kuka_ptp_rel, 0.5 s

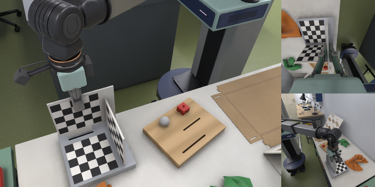R joints -34 97 196 218 0 -98 -146, 768 483 158, 0 -1 -100, -1 -100 1, 3. Torso joints 583. Camera 799 894 615, -30 -61 -73, -91 41 3

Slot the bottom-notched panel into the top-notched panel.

PTP_REL {A1 0.02, A2 -0.41, A3 -0.1, A4 -0.1, A5 0.00, A6 0.40, A7 -0.01}
GRIP(0.0)
